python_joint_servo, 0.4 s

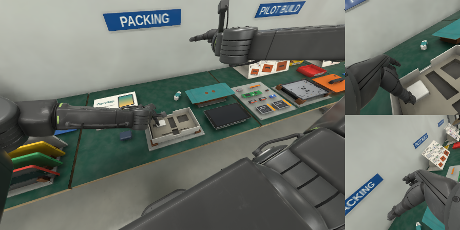R joints -3 114 16 135 -143 67 -5, 518 -337 384, 92 28 -27, 29 -96 -2, 81, tips 13 -10 103, 18 89 104, 3 89 105, -11 90 102, -24 88 86. L joints 98 9 -116 106 36 -55 119, 489 -118 72, 7 -32 -94, -98 17 -13, 59, tips 10 7 104, 13 -91 103, 5 -37 62, -8 -34 56, -18 -33 50. Torso joints 681. Base. Camera 122 -35 526, 58 -27 -77, -43 -91 0
right.servo_j([-0.054, 1.996, 0.281, 2.348, -2.501, 1.163, -0.086])
right.gripper.move(0.081)
right.move_thumb(0.013, -0.010, 0.103)
right.move_index(0.018, 0.089, 0.104)
right.move_middle(0.003, 0.089, 0.105)
right.move_ring(-0.011, 0.090, 0.102)
right.move_little(-0.024, 0.088, 0.086)
left.servo_j([1.702, 0.158, -2.023, 1.846, 0.623, -0.967, 2.083])
left.gripper.move(0.059)
left.move_thumb(0.010, 0.007, 0.104)
left.move_index(0.013, -0.091, 0.103)
left.move_middle(0.005, -0.037, 0.062)
left.move_ring(-0.008, -0.034, 0.056)
left.move_little(-0.018, -0.033, 0.050)
torso.move(0.681)
base.move(0.000, 0.000, 0.000)

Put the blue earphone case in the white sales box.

right.servo_j([-0.050, 1.996, 0.281, 2.348, -2.497, 1.163, -0.089])
left.servo_j([1.769, 0.219, -2.080, 1.772, 0.587, -0.758, 1.751])
left.gripper.move(0.053)
left.move_thumb(0.013, 0.005, 0.104)
left.move_index(0.013, -0.084, 0.105)
left.move_little(-0.017, -0.033, 0.049)
torso.move(0.680)
